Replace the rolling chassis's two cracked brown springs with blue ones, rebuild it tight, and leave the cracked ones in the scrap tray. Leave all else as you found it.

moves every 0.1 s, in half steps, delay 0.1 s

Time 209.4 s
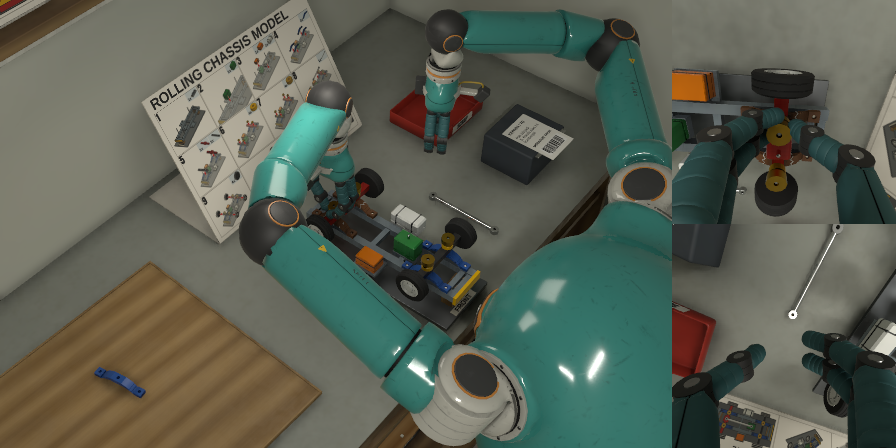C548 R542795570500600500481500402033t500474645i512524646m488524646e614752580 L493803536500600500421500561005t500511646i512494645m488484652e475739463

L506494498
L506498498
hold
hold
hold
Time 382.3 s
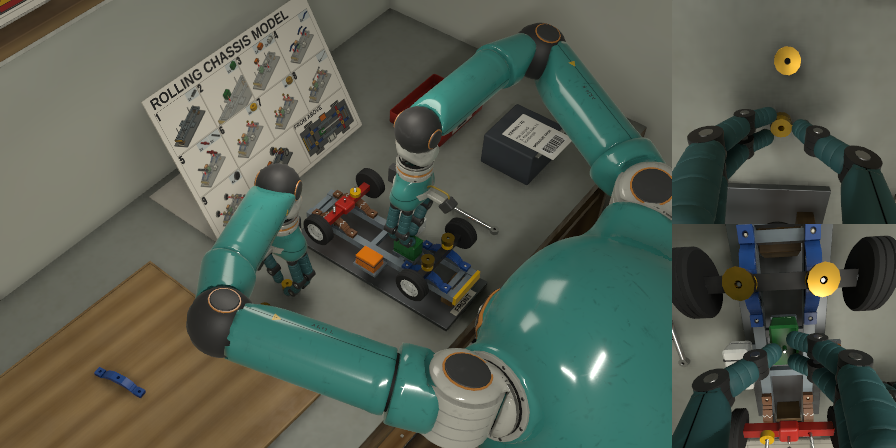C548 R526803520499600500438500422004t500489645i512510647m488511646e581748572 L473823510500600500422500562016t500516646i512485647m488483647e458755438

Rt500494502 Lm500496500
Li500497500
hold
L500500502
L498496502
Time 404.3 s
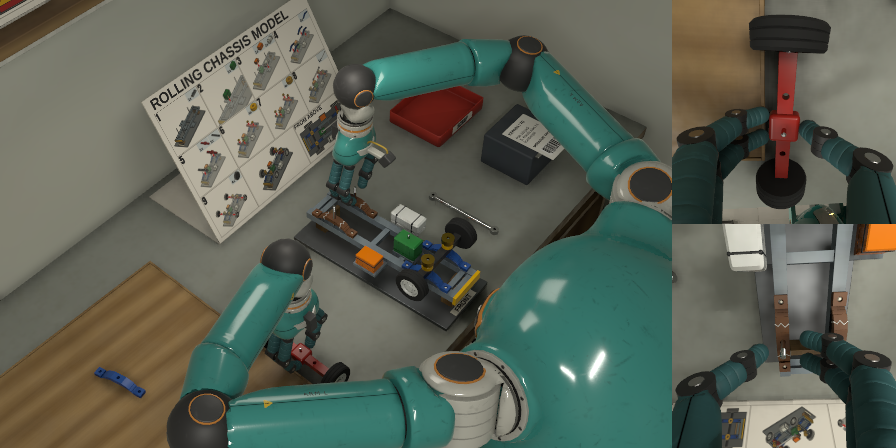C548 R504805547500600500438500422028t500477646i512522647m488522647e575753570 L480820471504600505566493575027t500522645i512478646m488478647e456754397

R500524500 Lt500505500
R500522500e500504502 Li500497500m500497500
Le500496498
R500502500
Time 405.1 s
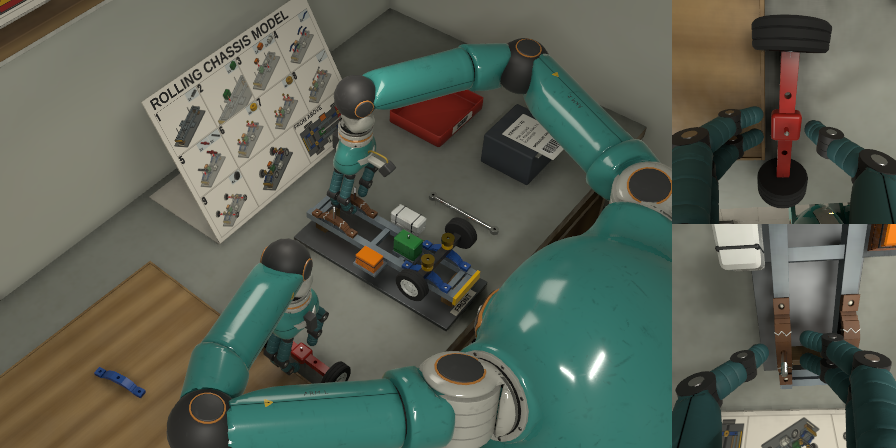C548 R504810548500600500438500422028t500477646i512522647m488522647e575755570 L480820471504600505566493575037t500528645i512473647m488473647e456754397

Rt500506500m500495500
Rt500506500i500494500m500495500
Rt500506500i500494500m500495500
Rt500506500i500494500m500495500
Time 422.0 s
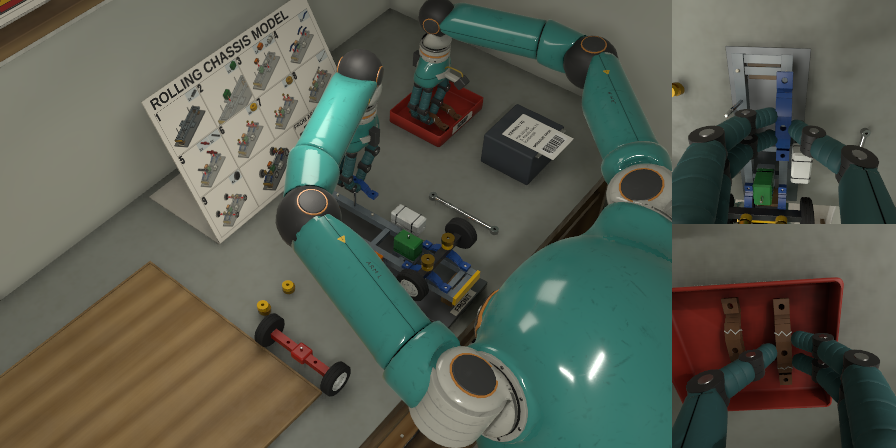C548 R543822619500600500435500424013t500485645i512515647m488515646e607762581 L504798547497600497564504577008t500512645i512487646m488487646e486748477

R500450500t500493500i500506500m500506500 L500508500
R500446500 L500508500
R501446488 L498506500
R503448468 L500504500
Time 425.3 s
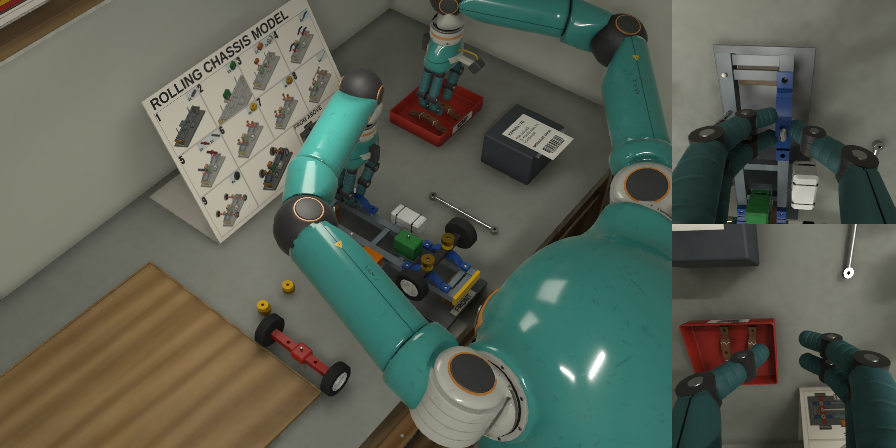C548 R545796597500600500438500422027t500477645i512521647m488522647e617749579 L504808547497600497564504577008t500512645i512487646m488487646e485753477

L500508500
L500508500
L500508500
L500506500
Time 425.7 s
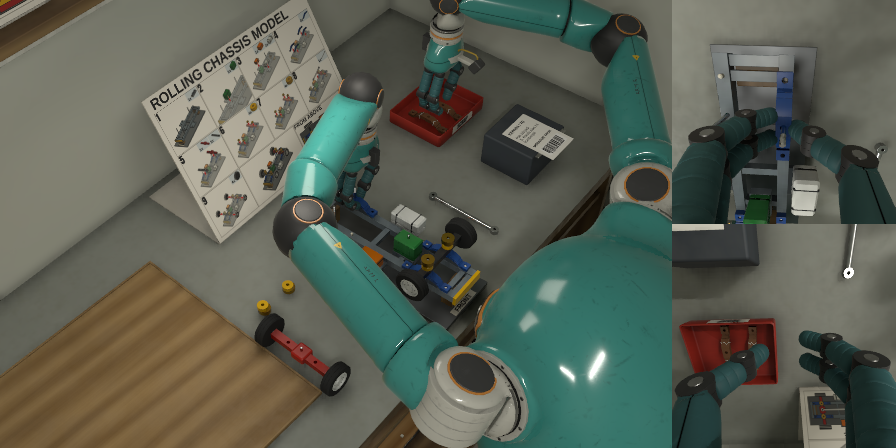C548 R545796597500600500438500422027t500477645i512521647m488522647e617749579 L504810547497600497564504577008t500512645i512487646m488487646e485753477

L500506500
hold
hold
hold
hold
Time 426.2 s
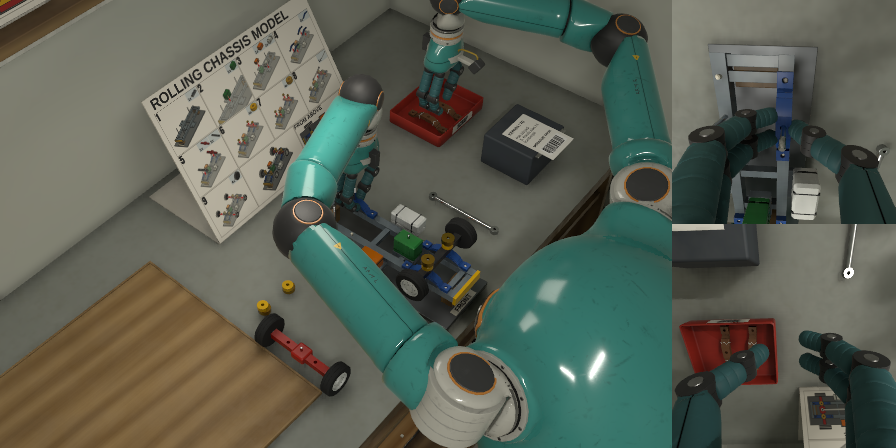C548 R545796597500600500438500422027t500477645i512521647m488522647e617749579 L504811547497600497564504577008t500512645i512487646m488487646e484754477

L500504500
L500506500
L500508500
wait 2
L500504500
L500500500
L500498500
L500496500
L500496500
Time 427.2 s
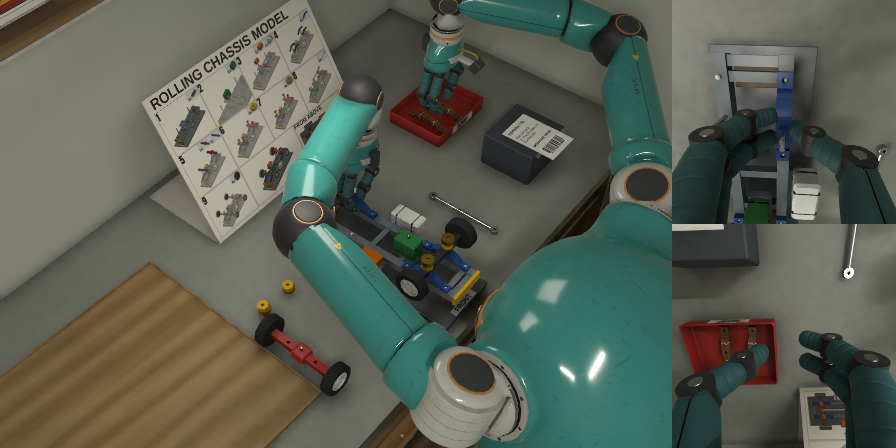C548 R545796597500600500438500422027t500477645i512521647m488522647e617749579 L504811547497600497564504577008t500512645i512487646m488488646e484754477

L500496500
hold
hold
L500504500
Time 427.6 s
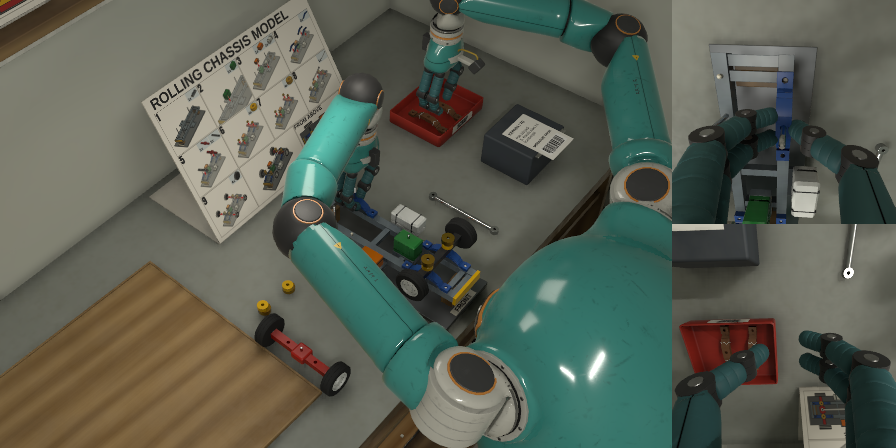C548 R545795597500600500438500422027t500477645i512521647m488522647e617749579 L504810547497600497564504577008t500512645i512487646m488488646e485754477

L500506500
L500506500
hold
hold
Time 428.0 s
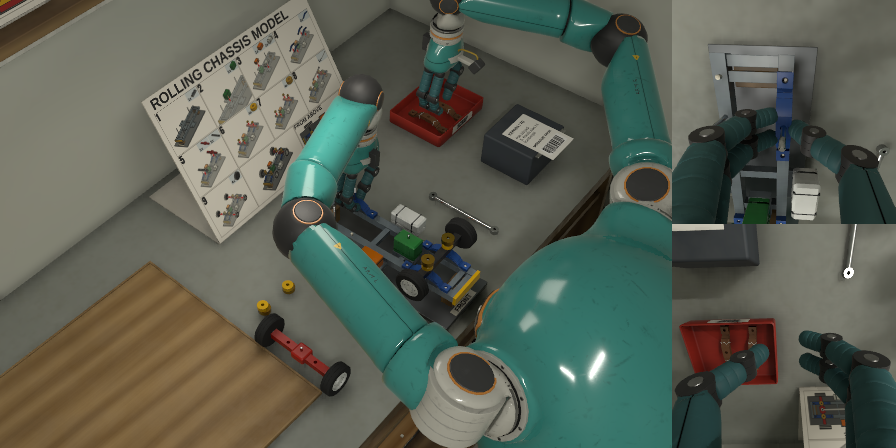C548 R545795597500600500438500422027t500477645i512521647m488522647e617749579 L504811547497600497564504577008t500512645i512487646m488488646e484754477

Lt500490496i500509497m500509497
Lt500501500i500501500m500501500
Lt500502500i500499500m500499500
Lt500502500i500497500m500497500
Lt500503500i500496500m500496500
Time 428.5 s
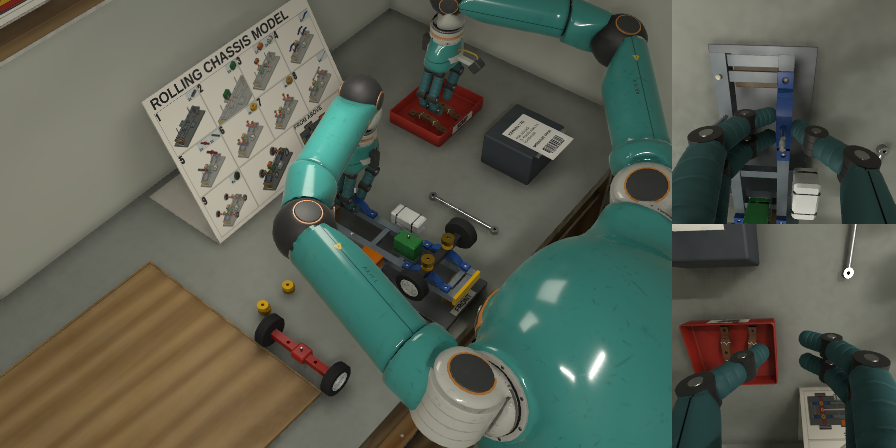C548 R545796597500600500438500422027t500477645i512521647m488522647e617749579 L504811547497600497564504577012t500515645i512486646m488486646e484754477

Lt500508500i500492500m500492500
Lt500508500
Li500496500
hold
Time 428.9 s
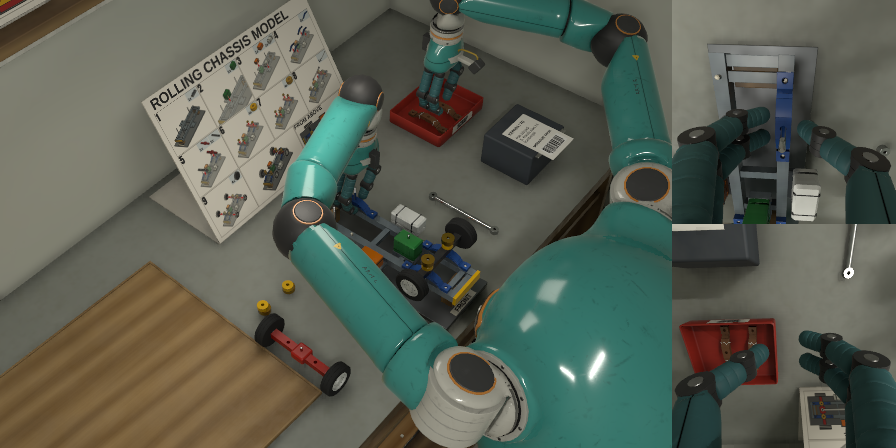C548 R545796597500600500438500422027t500477645i512521647m488522647e617749579 L504811547497600497564504577026t500522645i512479646m488479646e484754477

hold
L500496500
L500492500
L500484500
L500474498502500498500
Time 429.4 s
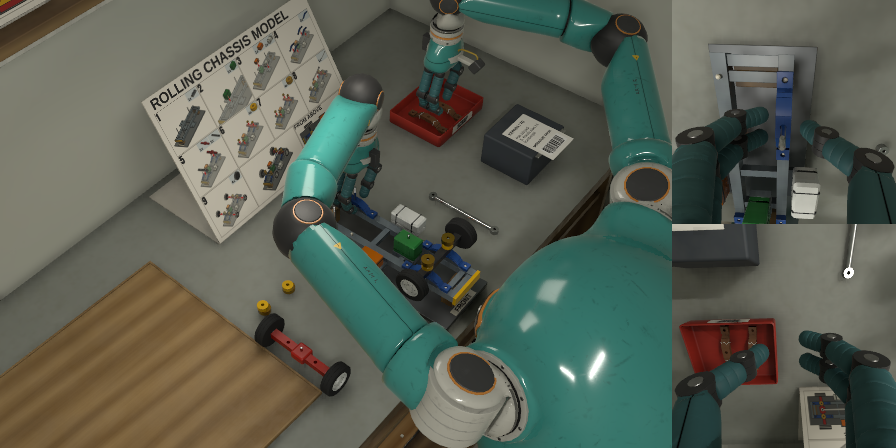C548 R545796597500600500438500422027t500477645i512521647m488522647e617749579 L504810547497600497564504577028t500523645i512478646m488478646e485754477

L500466498502498498500i500499500
L498466500502498498500
L498466500502498498500
L500464502502498498500
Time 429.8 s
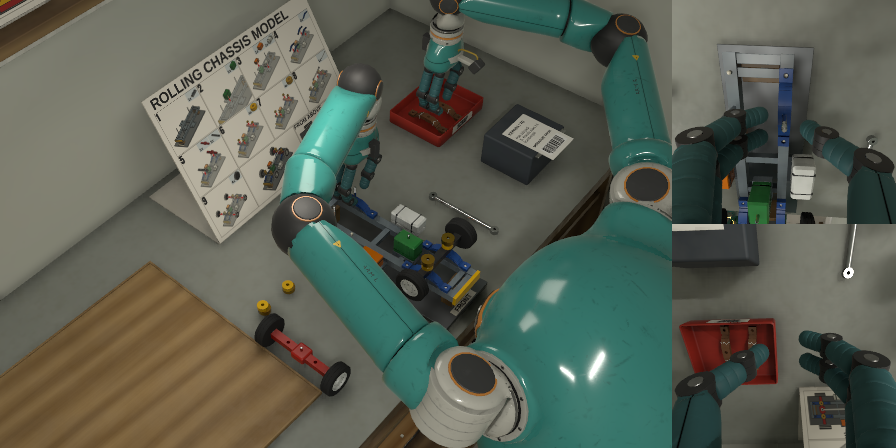C548 R545795597500600500438500422027t500477645i512521647m488522647e617749579 L504804547498600499564502577029t500523645i512478646m488478646e484751476

L489466489502494498500
L471476464502486498500
L455484446500480498500
L446488434500478500500
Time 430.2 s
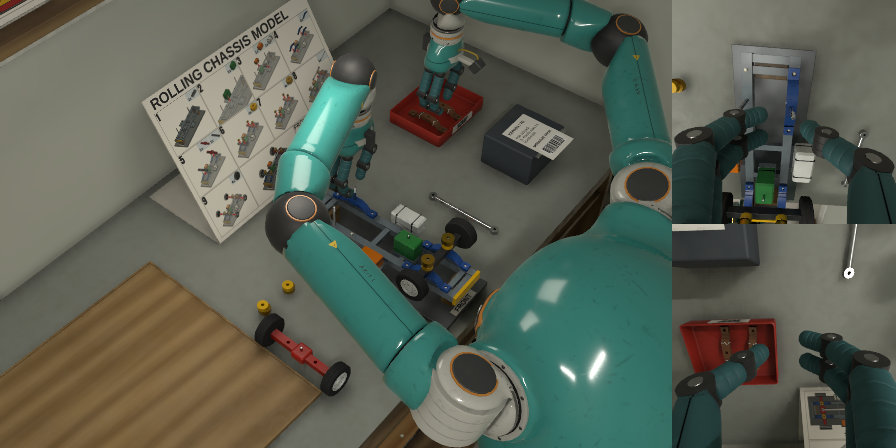C548 R545796597500600500438500422027t500477645i512521647m488522647e617749579 L501797544500600500559500581029t500523645i512477646m488478646e481747472

L442490431500478500500
L442492429500476500500
L440496429498474500500
L434502427498472500500
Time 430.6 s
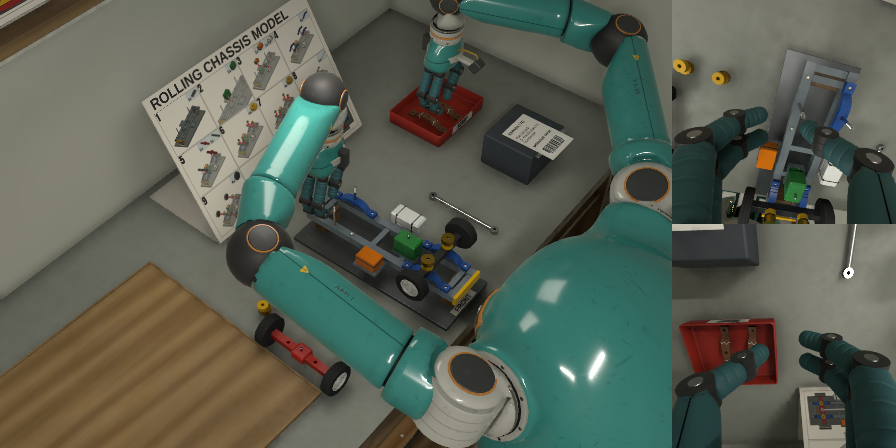C548 R545796597500600500438500422027t500477645i512521647m488522647e617749579 L489794529500600501544499590029t500523645i512477646m488478646e469746458

L430506426498470498500
L429508424500470498500
L429510424500470500500
L429512422498470500500
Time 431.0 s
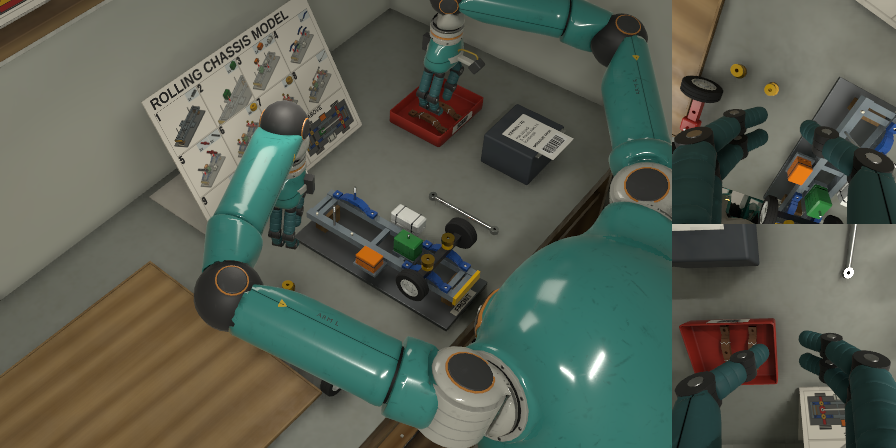C548 R545796597500600500438500422027t500477645i512521647m488522647e617749579 L475795513500600501524499597029t500523645i512477646m488478646e460747440

L427510422498470500500
L427508420498470500500e487496415
L425508420500468500500e493496416
L425506420500470500500e498500422
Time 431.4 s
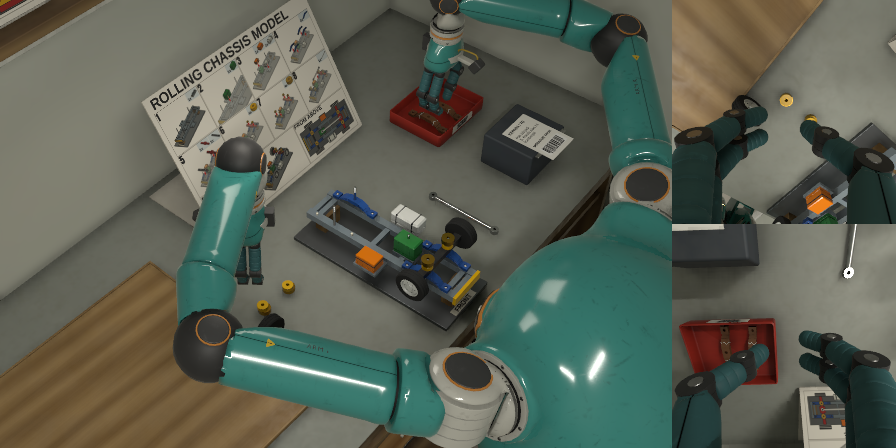C548 R545796597500600500438500422027t500477645i512521647m488522647e617749579 L459798495500600500501500600029t500523645i512477646m488478646e456748421

L425506422500470500500e502498428
L425510420498470500500
L425510420498470500500
L429512422500470500500
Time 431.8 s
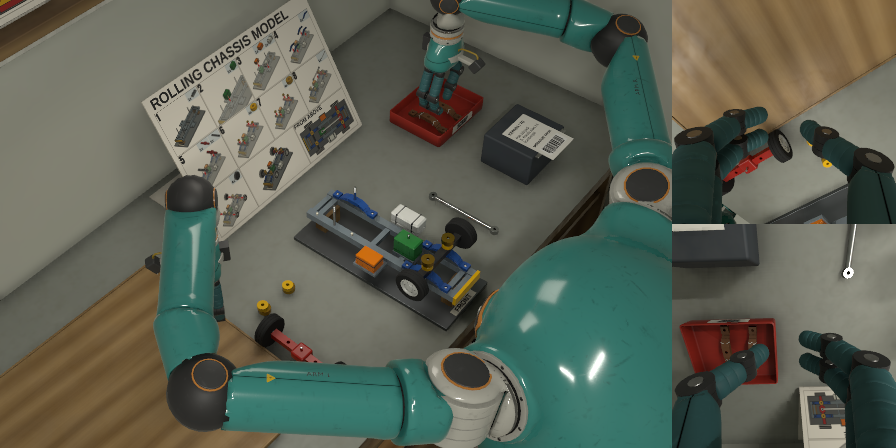C548 R545795597500600500438500422027t500477645i512521647m488522647e617749579 L443799478500600500478500598029t500523645i512477646m488478646e456747404

L431510421500470502500
L431506419498470502500
L429506420500468500500
L429506422500470500500
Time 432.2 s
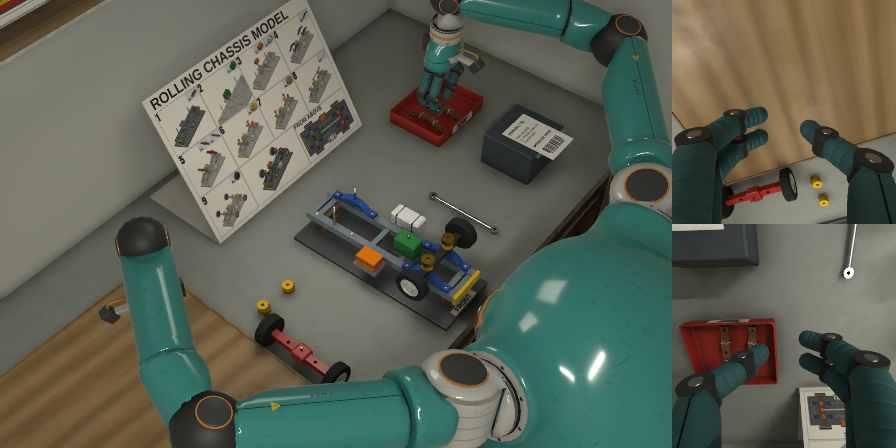C548 R545796597500600500438500422027t500477645i512521647m488522647e617749579 L428801460500600500456500590029t500523645i512477646m488478646e459748392

L429508422500470500500
L429508422500470500500
L429508420498468500500
L431506421498470502500e503498492
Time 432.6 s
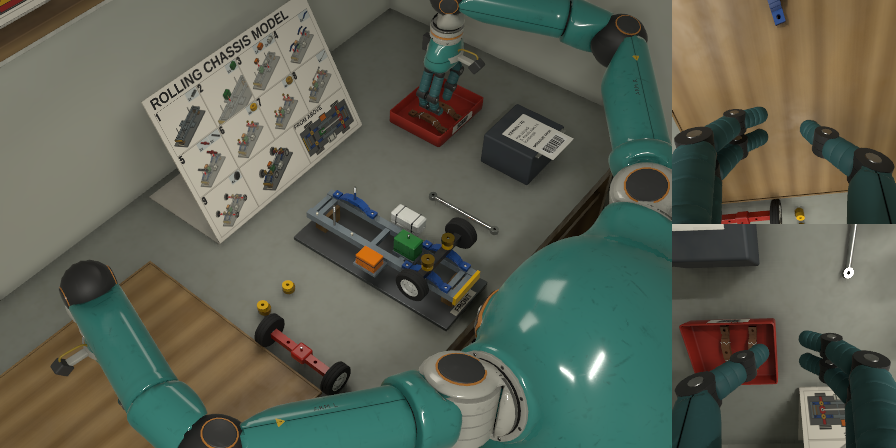C548 R545796597500600500438500422027t500477645i512521647m488522647e617749579 L413803442501600500437500577029t500523645i512477646m488478646e461749385

L433508423500472502500e502498496
L434508431500472502500
L443516445498476500500
L461526461498482500500
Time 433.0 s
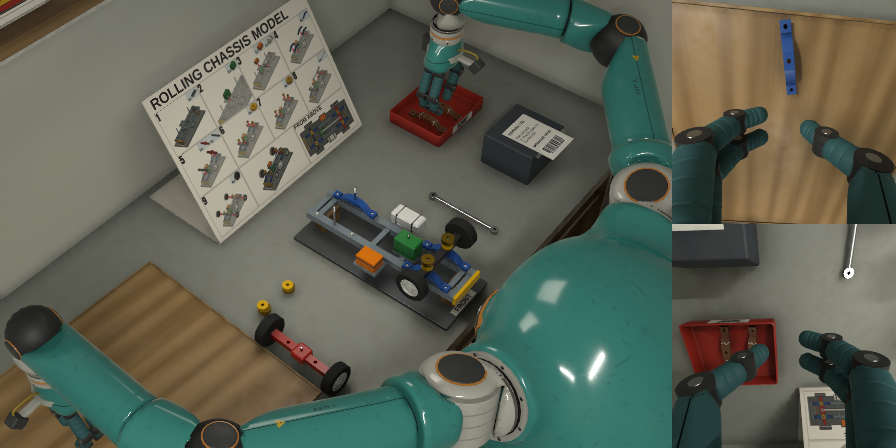C548 R545796597500600500438500422027t500477645i512521647m488522647e617750579 L398805426500600500421500562029t500523645i512477646m488478646e461750385

L476532474500486502500
L478532478500488502500
L485524483500492500500
hold
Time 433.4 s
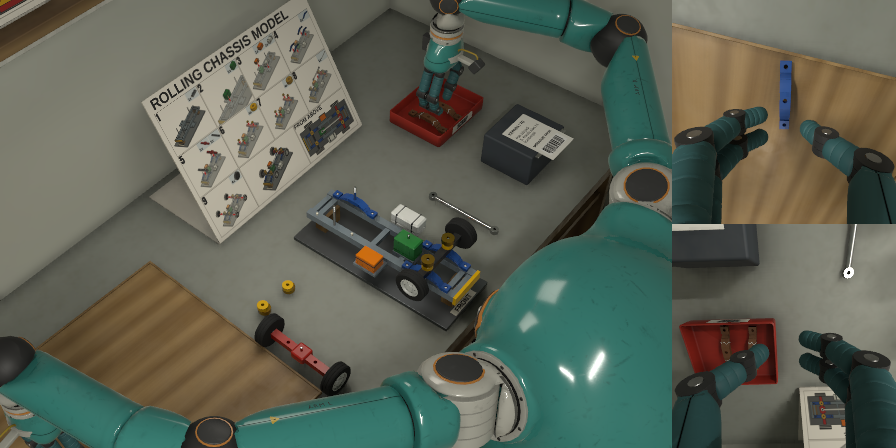C548 R545795597500600500438500422027t500477645i512521647m488522647e617749579 L391811419500600500415500552029t500523645i512477646m488478646e459753387

L498502500
L500500500
hold
L500506500
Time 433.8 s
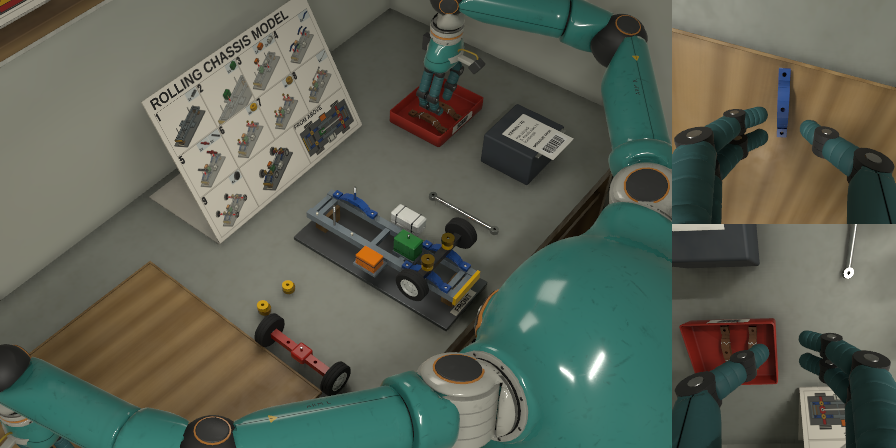C548 R545795597500600500438500422027t500477645i512521647m488522647e617749579 L391812418500600500414500551029t500523645i512477646m488478646e459753388

L502516500
L502524500
L500526500
L500526500
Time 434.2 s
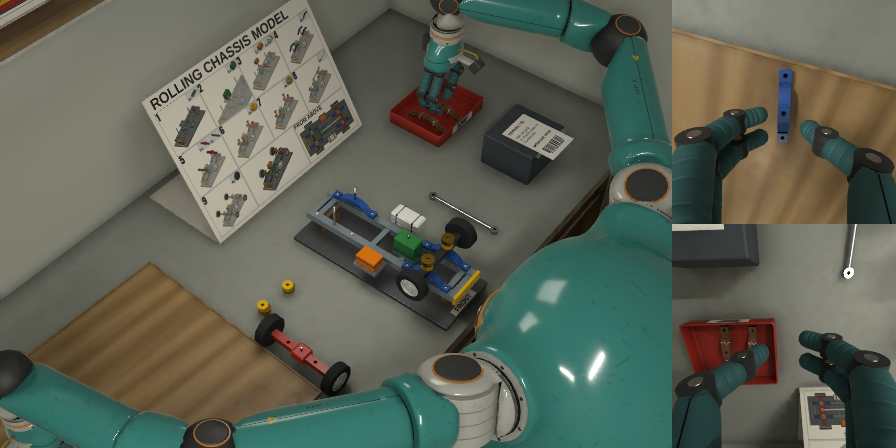C548 R545796597500600500438500422027t500477645i512521647m488522647e617749579 L391816418500600500414500551029t500523645i512477646m488478646e459754387

L500522500
L500520498
L502518500
L500518500
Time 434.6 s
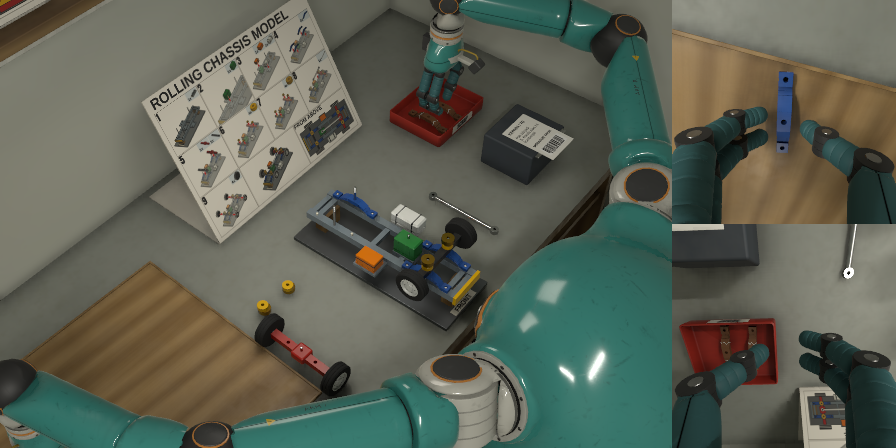C548 R545796597500600500438500422027t500477645i512521647m488522647e617749579 L391821418500600500414500551029t500523645i512477646m488478646e459756387

L500518500
L500514500
hold
hold
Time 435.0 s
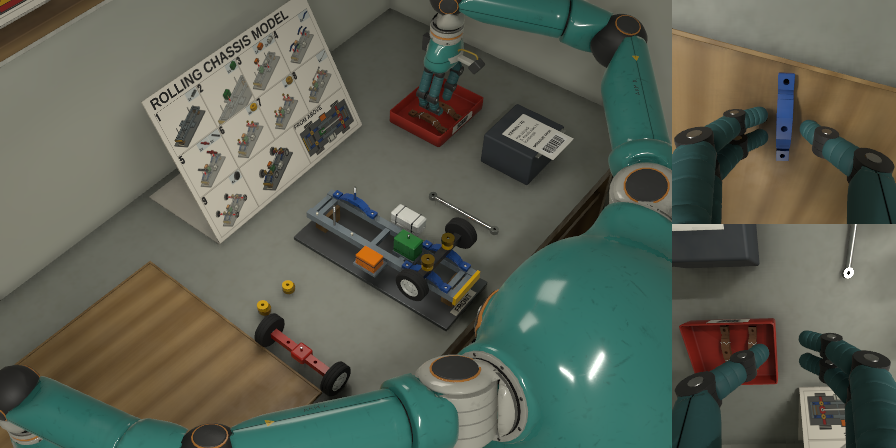C548 R545796597500600500438500422027t500477645i512521647m488522647e617749579 L391824418500600500414500551029t500523645i512477646m488478646e458757387

hold
Lt500495500i500504500m500504500
hold
Li500504500m500504500
Lt500495500i500504500m500504500
Lt500495500i500504500m500504500
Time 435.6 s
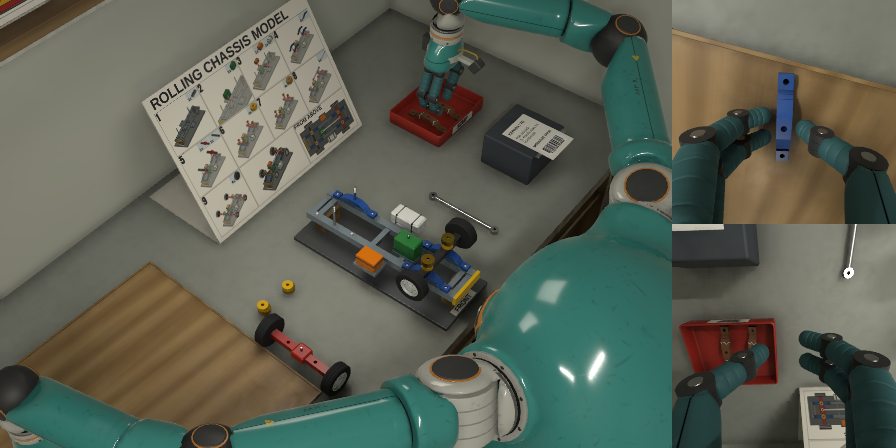C548 R545796597500600500438500422027t500477645i512521647m488522647e617749579 L391824418500600500414500551021t500519645i512481646m488481646e458757387

Li500504500m500504500
Lt500495500i500504500m500504500
Lt500496500i500504500m500504500
Lt500501500i500501500m500499500
